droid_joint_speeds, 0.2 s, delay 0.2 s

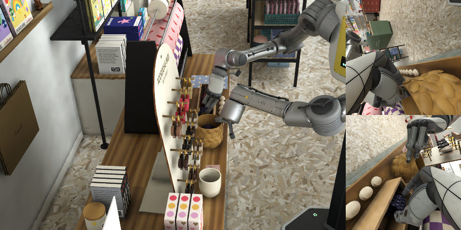R joints -33 41 20 126 61 -55 -56, 361 -537 72, 32 -29 -90, 69 72 1, 25, tips 14 22 134, 16 79 135, 6 47 80, -11 44 71. L joints 70 -13 -77 60 112 -47 -139, 405 -417 93, 12 -81 -58, 98 2 17, 0, tips 17 -39 134, 18 -55 135, 7 -49 68, -12 -47 60. Torso joints 905. Camera 1416 676 1140, -48 -67 -56, -79 61 -6

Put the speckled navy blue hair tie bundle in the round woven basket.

[0.00, 0.01, 0.01, -0.01, 0.03, 0.00, -0.01, 0.77, -0.001, 0.008, 0.000, 0.000, 0.000, 0.000, 0.000, 0.000, 0.000, 0.000, 0.000, 0.000, 0.00, 0.00, 0.00, 0.00, 0.00, 0.00, 0.00, 1.00, 0.000, 0.000, 0.000, 0.000, 0.000, 0.000, 0.000, 0.000, 0.000, 0.000, 0.000, 0.000, 0.000]
